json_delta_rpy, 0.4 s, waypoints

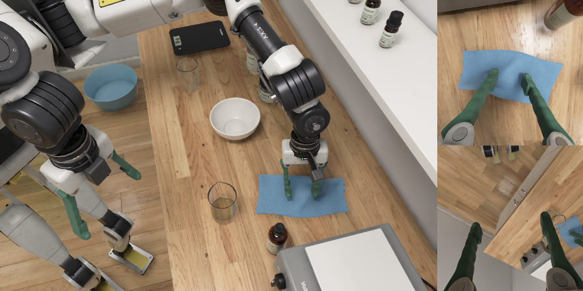R 434 17 274, 0 0 -100, 0 100 0, 124. L 703 348 42, 14 -12 -98, -87 -49 -7, 50. Camera 792 -105 828, -36 48 -80, 85 53 -6

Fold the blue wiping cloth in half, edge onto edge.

{"right": {"position": {"x": -0.5, "y": -0.1, "z": 0.2}}, "left": {"position": {"x": 0.7, "y": -1.0, "z": -24.2}, "rotation": {"roll": -2.1, "pitch": 2.9, "yaw": 0.0}}}
